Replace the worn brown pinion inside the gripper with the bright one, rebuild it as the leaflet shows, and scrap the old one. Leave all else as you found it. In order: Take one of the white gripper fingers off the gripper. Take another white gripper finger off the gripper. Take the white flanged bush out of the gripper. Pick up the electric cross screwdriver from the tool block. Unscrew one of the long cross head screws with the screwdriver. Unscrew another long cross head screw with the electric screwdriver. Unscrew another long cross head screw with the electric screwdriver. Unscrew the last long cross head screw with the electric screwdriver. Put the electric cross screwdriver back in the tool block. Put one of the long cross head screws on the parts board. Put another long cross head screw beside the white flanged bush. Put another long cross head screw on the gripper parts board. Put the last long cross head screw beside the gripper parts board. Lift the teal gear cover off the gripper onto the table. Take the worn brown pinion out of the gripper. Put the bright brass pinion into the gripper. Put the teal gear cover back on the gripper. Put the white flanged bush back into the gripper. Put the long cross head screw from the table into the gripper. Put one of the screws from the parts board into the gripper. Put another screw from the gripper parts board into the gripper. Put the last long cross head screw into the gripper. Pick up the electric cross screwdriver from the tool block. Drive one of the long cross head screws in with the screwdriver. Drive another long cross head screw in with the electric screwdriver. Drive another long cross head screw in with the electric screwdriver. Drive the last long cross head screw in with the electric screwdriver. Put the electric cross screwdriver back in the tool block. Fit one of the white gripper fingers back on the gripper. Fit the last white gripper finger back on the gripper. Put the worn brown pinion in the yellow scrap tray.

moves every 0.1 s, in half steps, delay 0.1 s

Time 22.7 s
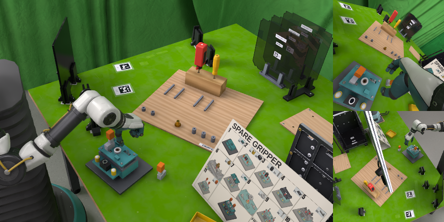C541 R471724474501600500568500574048t515515624i524578625m506579625r490540567l479539560e389706425

R427494534
R440512532
R454532529
R474556518
R491572507
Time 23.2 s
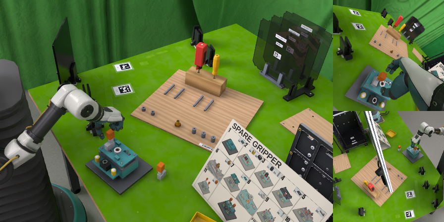C541 R454726481501600500568499574048t515515624i524578625m506579625r490540567l479539560e376714432

R501566503
R501546503
R500520504
R499506504
hold
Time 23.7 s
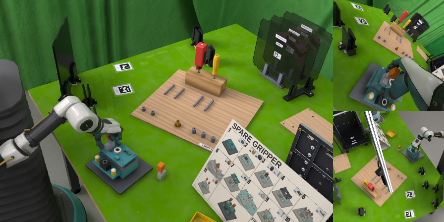C541 R453740482500600500568500574048t515515624i524578625m506579625r490540567l479539560e368716437

R499498502
hold
hold
hold
R501498503
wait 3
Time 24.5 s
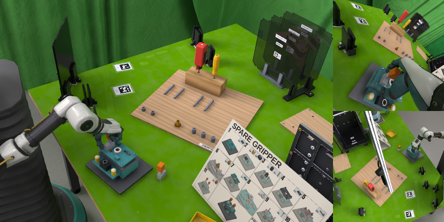C541 R454740482500600500568500574048t515515624i524578625m506579625r490540567l479539560e368717437

R499500504t500503500i500499500m500499500r500500499
R500502504t500507500i500497500m500497500r500500498l500500499
R500502504t500502500i500499500m500499500r500500499l499500500
R502502505t500505500i500497500m500497500r500500499l500500499
R503502503t500498500i499500500m500500501r500500501l500500501
R503502503i499500500
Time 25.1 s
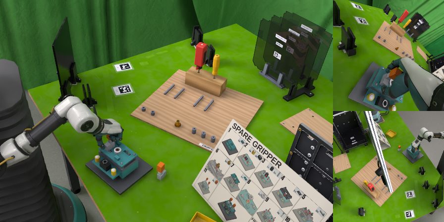C541 R454741483500600500568500574042t515520624i524576625m506576625r490540565l479539559e368717439

Ri500501500
hold
hold
R499500502t500504500i500495500m500494499
R499502502
Rt500504500i500495500
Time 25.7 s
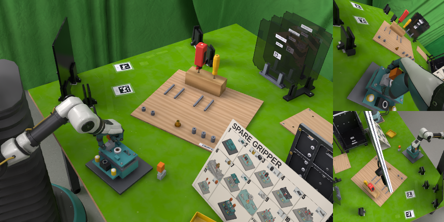C541 R454741483500600500568500574039t515520624i523574625m506574625r490540566l479539560e368717439

Rt500504500i500495500m500496500
Ri500495500m500496500
Rt500498500i500495500m500496500
Rt500504500i500498500m500499500
Rt501515497i499495498m500496498r500500498l500500498
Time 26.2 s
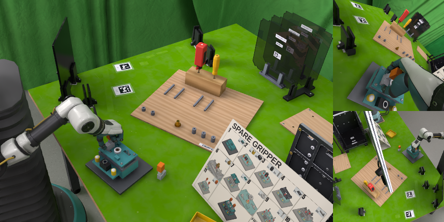C541 R454742483500600500568500574033t515520624i524568626m506568625r490540566l479539560e368717439

Rt502525493i499491497m500492497r500500497
Rt502526492i499488496m499490496r500500497l501500497
Ri499486497m499488496r500500497
Rr500500497l501500497
Rr500500497
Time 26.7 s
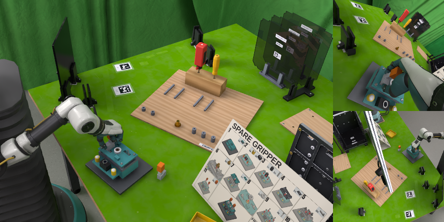C541 R454742483500600500568500574029t515524624i524568625m506568625r490540562l479539557e368717439

Rr500500497l500500498
Ri498487496r500500497l500500498
hold
Rr500501498l500501498
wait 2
R499496502t503525492r499501499l500501499
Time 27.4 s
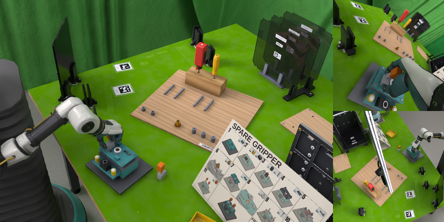C541 R454742483500600500568500574029t515524624i524568625m506568625r490541557l479541552e368717439

R499494502
hold
R501492503r500502499l500501499
R501490503
R501488503
R501486503
R501486503
hold
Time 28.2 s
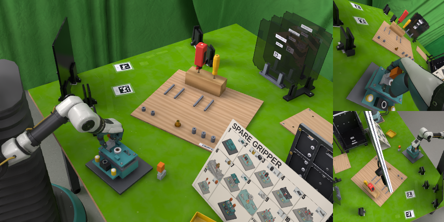C541 R455740483501600500568500574029t516524624i524568625m506568625r490543556l478542551e369717439

hold
R499490502
R497482501
R497472501
R497468503
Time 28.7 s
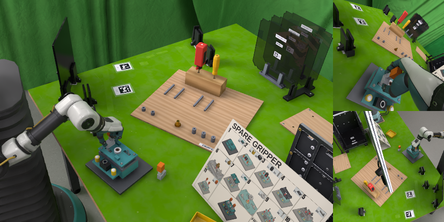C541 R454738483500600500568500574029t516524624i524568626m506568625r490543556l478542551e370717438

R499470504
R499480502
R499488502
hold
hold
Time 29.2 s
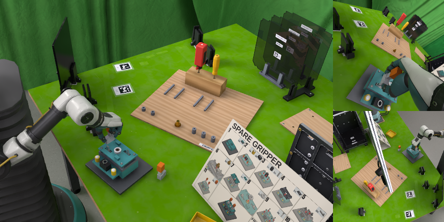C541 R454733483500600500568500574029t516524624i524568626m506568625r490543556l478542551e372716438

hold
R511496489
R523496475
R536498458
R544498448
R550498442
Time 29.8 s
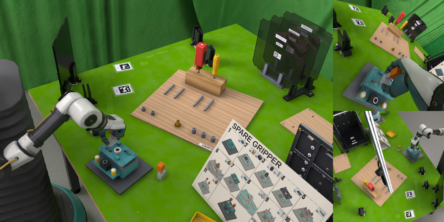C541 R458733478500600500568500574029t516524624i524568626m506568625r490543556l478542551e376712429

R550496442
R548496444
R546496443
R545498445
R548500444
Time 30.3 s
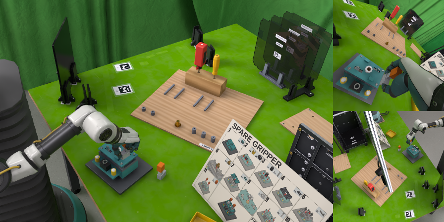C541 R471733463500600500568500574029t516524624i524568626m506568625r490543556l478542551e386699411

R546518449t501525493i498486496
R542538454
R535552460
R529560464
R516566481
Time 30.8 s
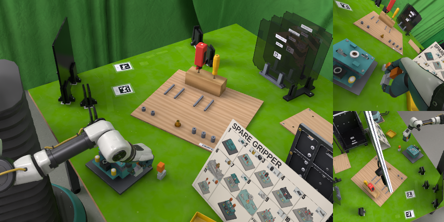C541 R483740450500600500568500574029t514524624i523568625m506568625r490543556l478542551e391695409

R504572495
R498574506
R493572506
R494560504
R496542500
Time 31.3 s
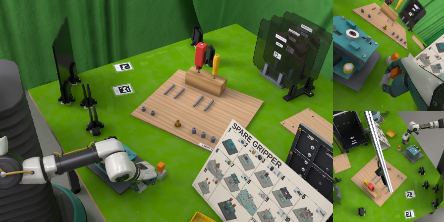C541 R485759448500600500568500574029t514524624i523568625m506568625r490543556l478542551e391702418

R498518499
R498504499t503525492
hold
hold
hold
hold
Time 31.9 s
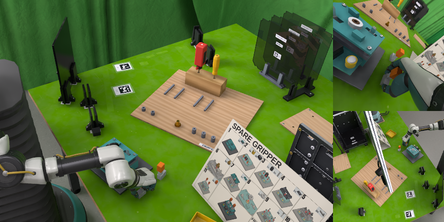C541 R484765448500600500568500574029t515524624i523568625m506568625r490543556l478542551e391704421

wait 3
R497498501
R499500502
R499500502
hold
R497498501
R498498499
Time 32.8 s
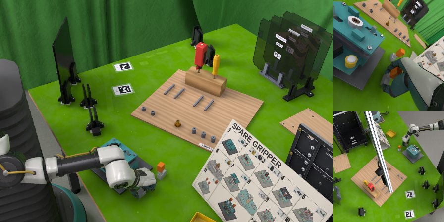C541 R484765448500600500568500574029t515524624i523568625m506568625r490543556l478542551e391704421

hold
R499500502
R499500502
R499496502
hold
hold
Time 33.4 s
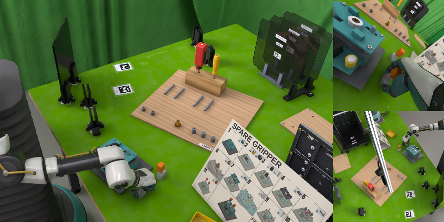C541 R484765447500600500568500574029t515524624i523568625m506568625r490543556l478542551e391704421

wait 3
Rt503522494i499489497m500490497
Rt501509498i499495499m500496499
Rt500499500i500501500m500501500
Rt500497500i500503500m500503500
Rt500496500i500505500m500505500
Rt500490500i500512500m500512500r500499504l501498502
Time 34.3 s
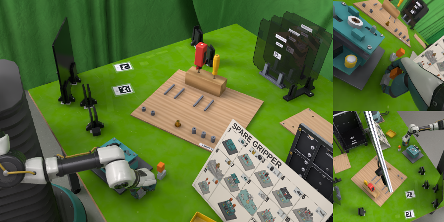C541 R484765447500600500568500574033t515522624i523570626m506570625r490543556l478542551e391704421

Rt500491500i500510500m500509500l500499503
Rt500495500i500506500r500498507l501498506
Rr500500504l500499504
Rr500501503
Rr500500502l500500502
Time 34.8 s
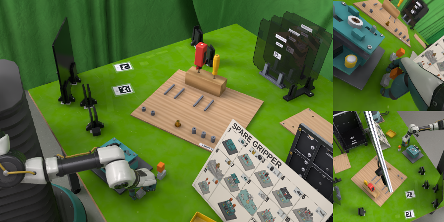C541 R484765447500600500568500574053t515513624i523580626m506580625r490541563l479540556e391704421

hold
Rl500500502
Rr500499501
hold
Rr500499501l501499501
R499490502
R499474502r500500501
R499454502
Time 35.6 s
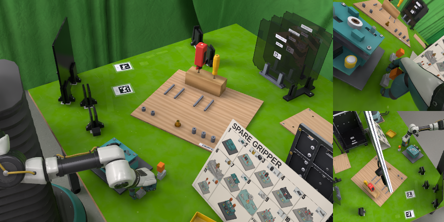C541 R485764448500600500568500574052t515513624i523580626m506580625r490540566l479539560e391704421

R504434501
R503422503
R500420506
R488424515
R476436529
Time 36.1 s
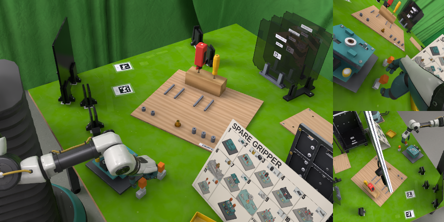C541 R485747448501600500568500574052t515513624i523580626m506580625r490540566l479539560e392699414

R465444544
R460450553
R459458557500504500500
R455476560500510500500
R454492564499514502500
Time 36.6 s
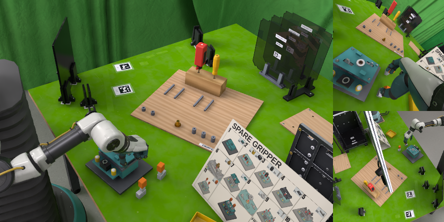C541 R476735460501600500569500572052t515513624i523580626m506580625r490540566l479539560e388698411

R451500565499518502500
R454502564500518500500
R455508560500516500500
R464516548500512500500
R476524534
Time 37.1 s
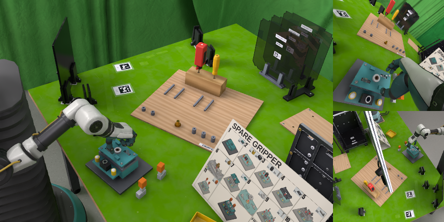C541 R464736475500600500579500561052t515513624i523580626m506580625r490540566l479539560e377712429

R486524518
R495514507
R499504502
hold
hold
